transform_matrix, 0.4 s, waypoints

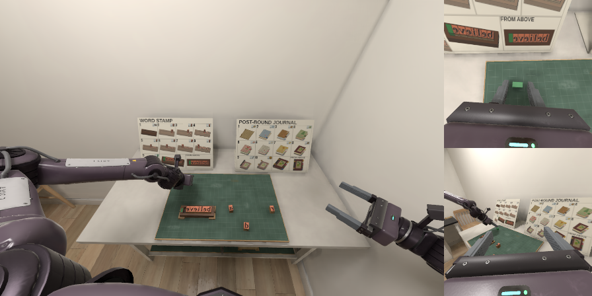R 467 -234 1076, 50 86 -8, 86 -51 -5, 110. L 518 335 866, 57 9 -82, 17 -99 0, 40. Base. Camera 135 26 1476, 72 23 -66, 30 -95 0
right matrix: 0.087 0.859 0.505 0.467 0.042 -0.510 0.859 -0.234 0.995 -0.054 -0.081 1.076; gripper: 0.110
left matrix: 0.804 0.167 0.571 0.518 0.138 -0.986 0.094 0.335 0.579 0.003 -0.815 0.866; gripper: 0.040
base: 0.000 0.000 0.000

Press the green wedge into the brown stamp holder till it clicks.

right matrix: 0.087 0.859 0.505 0.467 0.042 -0.510 0.859 -0.235 0.995 -0.054 -0.081 1.076
left matrix: 0.804 0.165 0.571 0.518 0.136 -0.986 0.094 0.335 0.578 0.002 -0.816 0.854
